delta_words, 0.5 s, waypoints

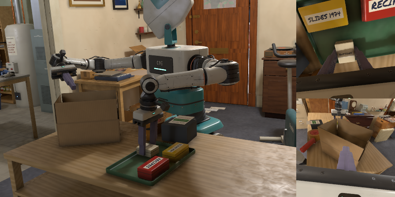R -383 307 1567, 48 42 -77, -85 0 -53, 0. L -29 491 1179, -8 100 6, -61 0 -79, 54. Base. Camera 517, -1 24 97, 100 6 0

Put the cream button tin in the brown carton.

R right 0 L left 41 up 135 away 53 tipnear 4 cw 6 tipleft 9 close 6 B500500500
